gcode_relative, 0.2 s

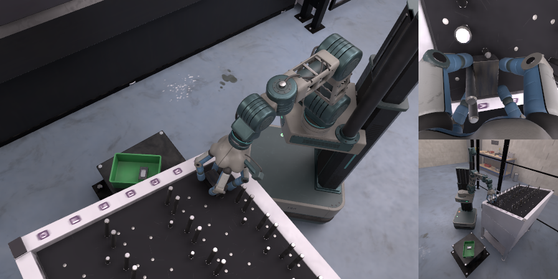R 392 516 953, 28 28 -92, 96 -4 28, 65, tips 0 -48 157, 37 0 157, 0 36 157, -47 0 157. Camera 381 966 1866, 4 -54 -84, -99 -16 5

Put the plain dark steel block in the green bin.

G91 G1 X0.0 Y0.0 Z0.0 A0.0 B0.0 C0.0 S54.9
M100 (thumb) 0.0 5.8 -1.0
M100 (index) -7.2 0.0 -2.3
M100 (middle) 0.0 -7.5 -2.7
M100 (ring) 8.7 0.0 -1.4
